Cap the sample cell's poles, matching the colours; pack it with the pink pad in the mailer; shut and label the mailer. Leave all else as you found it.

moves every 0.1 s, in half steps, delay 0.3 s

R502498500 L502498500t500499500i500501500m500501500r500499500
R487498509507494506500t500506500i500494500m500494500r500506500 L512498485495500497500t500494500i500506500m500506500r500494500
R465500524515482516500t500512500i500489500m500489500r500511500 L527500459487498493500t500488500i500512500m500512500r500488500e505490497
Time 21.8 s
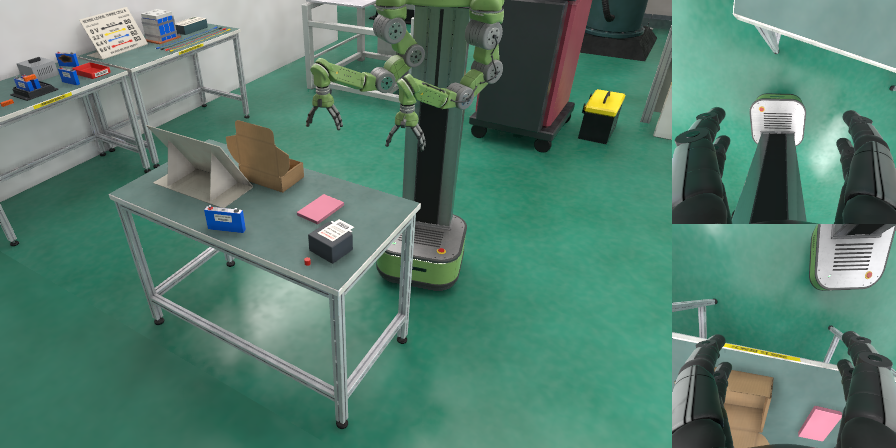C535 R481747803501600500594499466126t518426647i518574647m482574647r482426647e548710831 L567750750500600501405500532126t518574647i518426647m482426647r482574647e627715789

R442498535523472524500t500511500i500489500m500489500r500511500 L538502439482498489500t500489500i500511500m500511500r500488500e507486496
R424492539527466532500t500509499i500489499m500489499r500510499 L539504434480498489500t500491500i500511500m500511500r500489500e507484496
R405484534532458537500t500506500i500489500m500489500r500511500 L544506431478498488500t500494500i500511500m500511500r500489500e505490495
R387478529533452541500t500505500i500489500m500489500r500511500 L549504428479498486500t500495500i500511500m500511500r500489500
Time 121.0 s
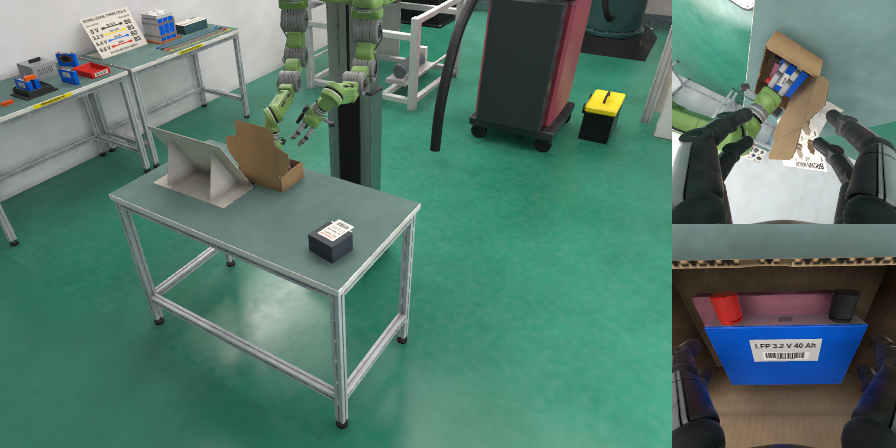C535 R421782759488597481584499445126t518408634i518596633m482591635r482409635e441713845 L458722731443574536480531407079t519553647i518458647m482457647r482542646e515694780

Lt500487499i500523496m500523496r500477496
Lt500496500i500501500m500501500r500499500
Lt500488498i500510498m500511498r500490498
Lt500502500i500489502m500489502r500512502
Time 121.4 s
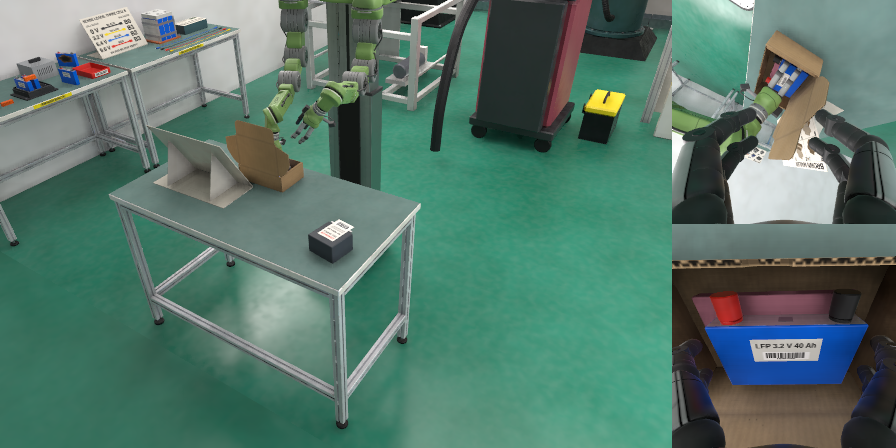C535 R421782759488597481584499445126t518408634i518596633m482591635r482409635e441713845 L458722731443574536480531407065t519542647i518462647m482462647r482538646e515693780

Ri500505496 Li500492501m500492501
hold
hold
Lm500498500r500501500
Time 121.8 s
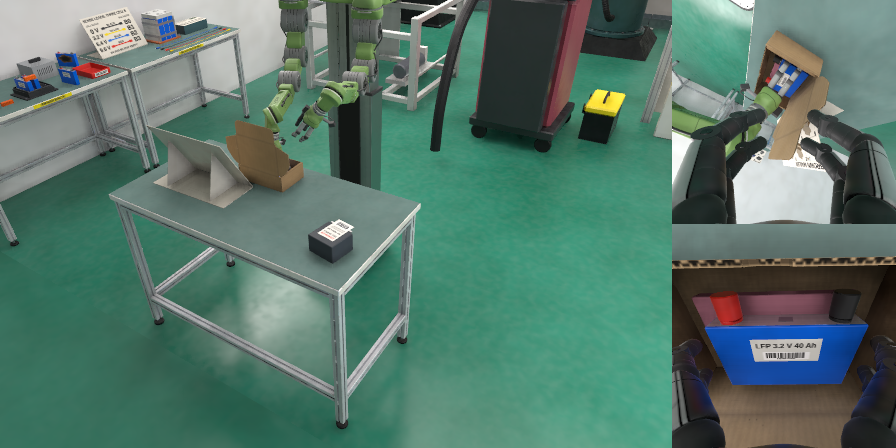C535 R421782759488597481584499445126t518408634i518596633m482591635r482409635e441713845 L458722731443574536480531407046t519533646i518471646m482472646r482529645e515693780

Ri500505496
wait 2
R505472505i500506496
R508448510i500506495
R511438513
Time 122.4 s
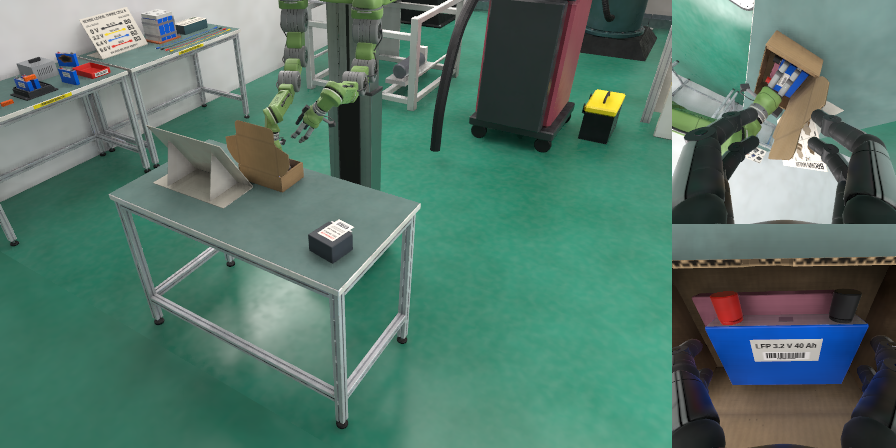C535 R421782759488597481584499445126t518408634i518596633m482591635r482409635e441713845 L458722731443574536480531407059t519538647i518463647m482462647r482538647e515693780

R511444515
R506464510
Ri500499500
Ri500497502
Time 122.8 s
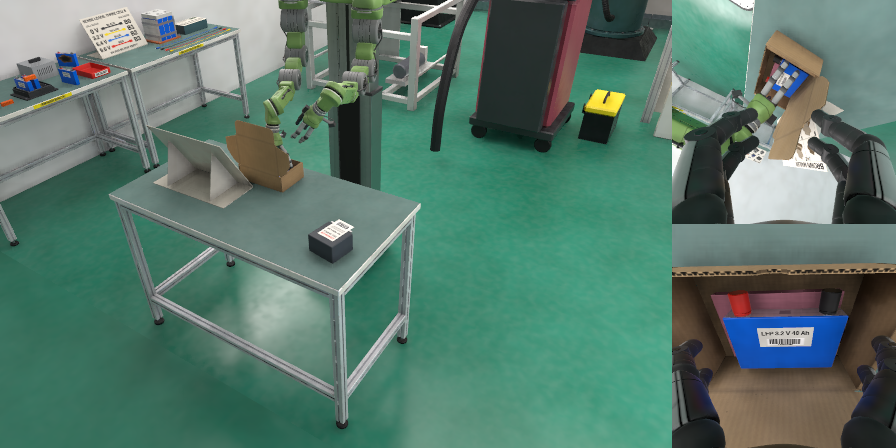C535 R422772760488597480583499445126t518408634i518597632m482591635r482408635e442711847 L458722731443574536480531407059t519538647i518463647m482462647r482538647e515693780

Ri500495503
R501494504t500503502i500497501m500498502r500503502
R503472513t500509506i500492505m500492506r500508506 L496502501
R502448525500496500500t500512508i500488508m500489508r500512508 L491506496
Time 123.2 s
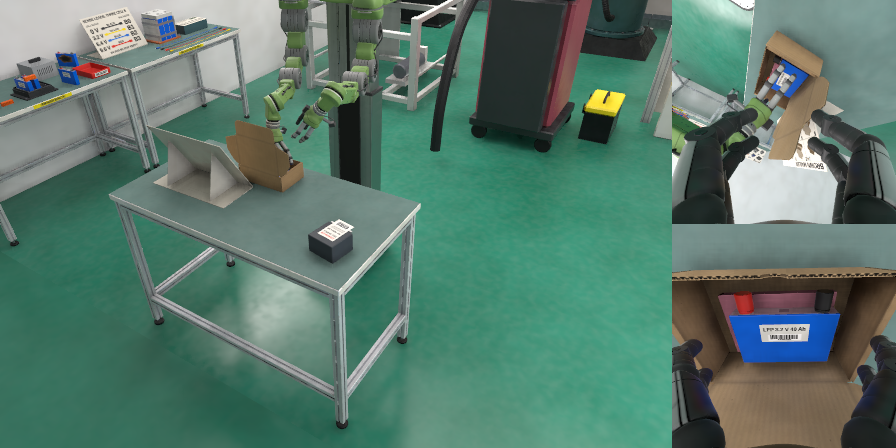C535 R423769761488597481583499445126t518408634i518595633m482591635r482408635e442710848 L459722731443574536480531407059t519538647i518463647m482462647r482538647e515693780

R477434542500484498500t500510508i500488509m500488508r500511508 L486508490
R447434557501470494500t500509506i500489507m500489507r500512507 L481508485
R415448565500460485500t500509504i500488506m500489505r500512504 L478510482
R396462569495452478500t500509503i500488504m500488503r500513503 L472510479
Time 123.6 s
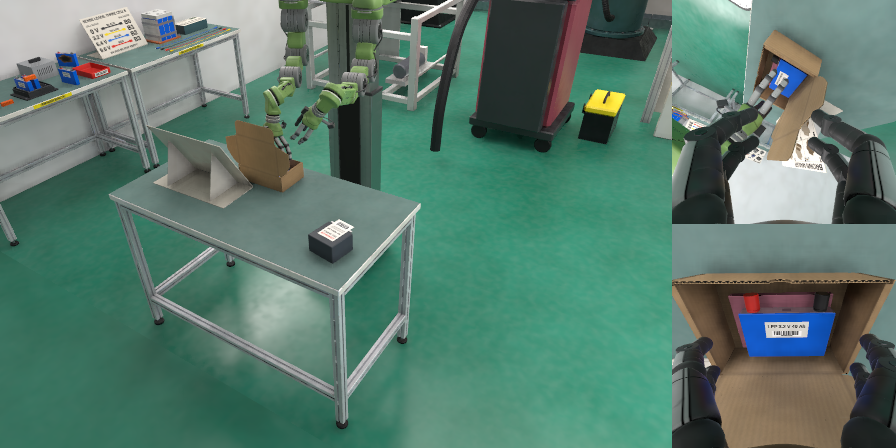C535 R423762764489597480585499447126t518417641i518586639m482584641r482417641e443709850 L457724730443574537480531407059t519538647i518463647m482462647r482538647e514694779

R385470564488446472500t500507501i500490502m500489501r500510501 L470516478
R382470553483442469500t500505500i500490501m500488500r500512500 L472522481
R388462525477438469500t500504500i500488500m500489500r500511500 L476526490
R400448497468438471500t500506500i500488500m500489500r500511500 L478526497
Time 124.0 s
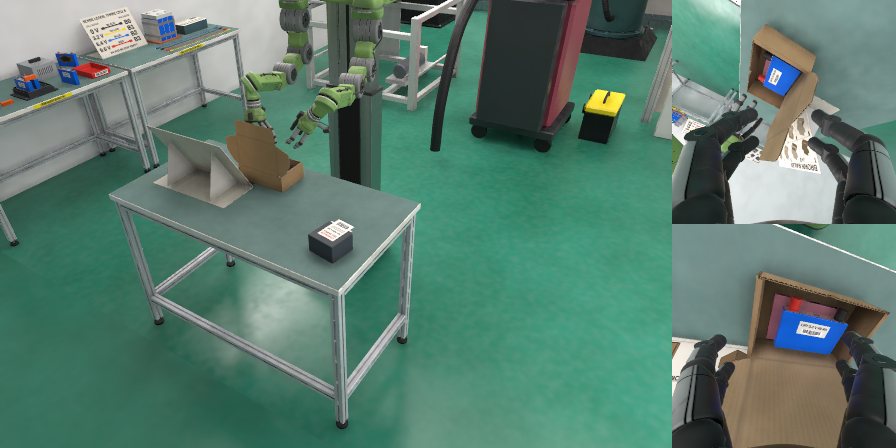C535 R405752777507597476596488475126t518429647i518572646m482569647r482432647e436708858 L452726725444574537480531407059t519538647i518463647m482462647r482538647e512693775

R421440468463442474500t500509500i500488500m500488500r500511500 L482522499
R443438448460448478500t500510500i500488500m500489500r500511500 L483516502
R468448447464460487500t500509500i500488500m500489500r500511500 L487512503
R488464456472472495500t500509500i500488500m500488500r500511500 L493508504
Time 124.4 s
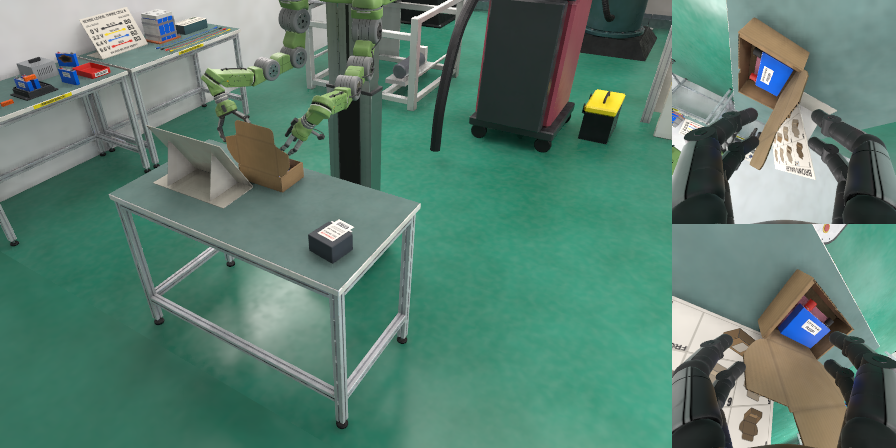C535 R382744779540586469591466523106t518436647i518557647m482555647r482445647e416700854 L447732722444574537480531407059t519538647i518463647m482462647r482538647e509694772

R502482474484484500500t500509500i500490500m500495500r500505500 L499502506
Rt500509500i500495500m500495500r500505500
Rt500510500i500496500
Rt500505500i500499500m500499500r500501500
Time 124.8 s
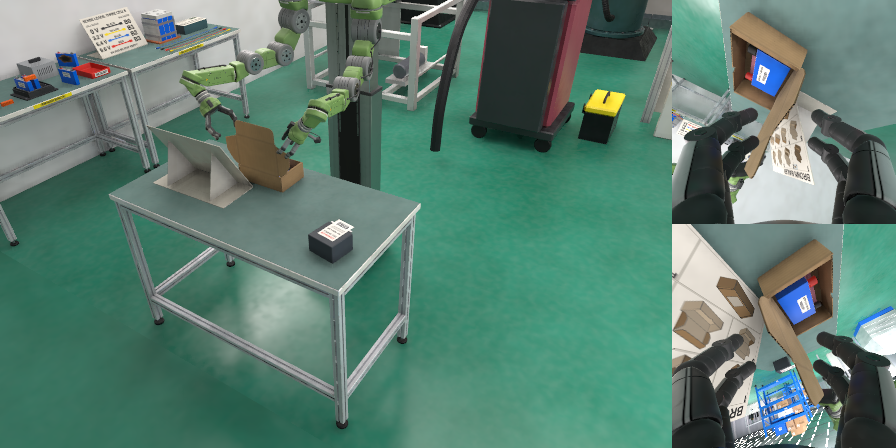C535 R376735769557574465577467555079t518448647i518543647m482542647r482459647e399688844 L444735722444574536480531407059t519538647i518463647m482462647r482538647e507695772

Rt500506499i500486498m500486498r500514498
Rt500501500i500499500m500499500r500501500 L500500502
Rt500506499i500494499m500494499r500506499
R504500501t500502500i500506501m500506501r500494501
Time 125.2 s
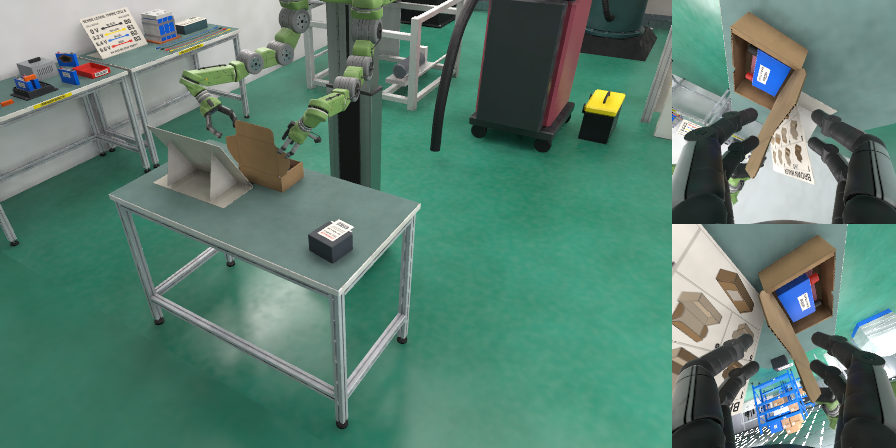C535 R376734768557574464577468556065t518458647i518539647m482539647r482461647e399688843 L444735723443574536480530407059t519538647i518463647m482462647r482538647e507696772

hold
hold
Rr500498500
hold
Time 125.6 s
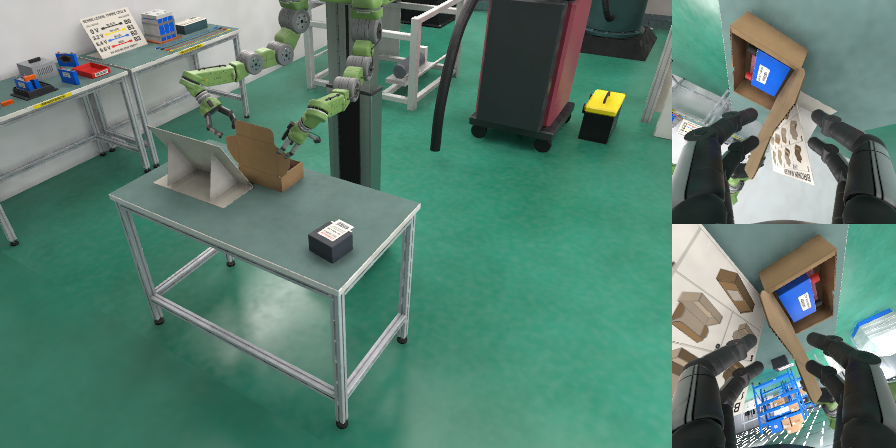C535 R376735768557574464577468555056t518463646i518535646m482535647r482465647e399688843 L444735723443574536480531407059t519538647i518463647m482462647r482538647e507696772

R506506500 L496506507
R516526494500502500500 L481522518
R523536489505508497500 L473532524503496497500
R523532489510516492500 L473530524508490494500
R517516490515522489500 L479522519513482491500
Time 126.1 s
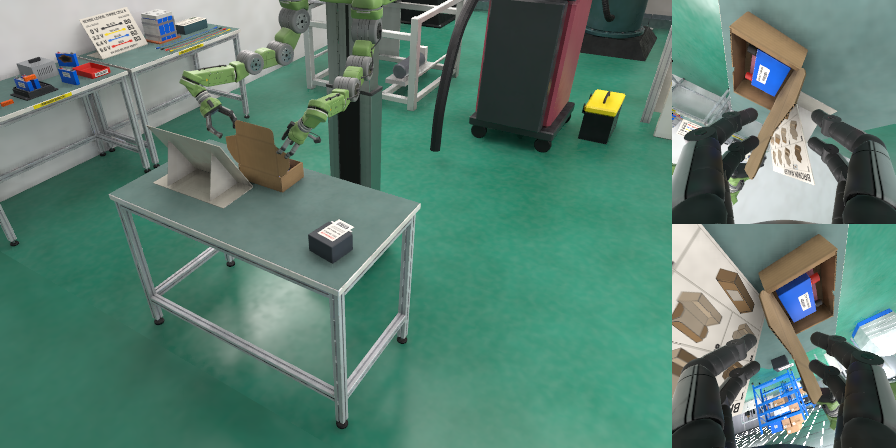C535 R377735767557574464577468555060t518462646i518538647m482538647r482462647e399688843 L443735723443574536480530407059t519538647i518463647m482462647r482538647e507696772

R514510493519526488500 L486512515517476488500
R511502497519528488500 L491504512520472486500
R510500501520528486500 L493502511520472486500
R509498504520528485500 L497502512522472487500
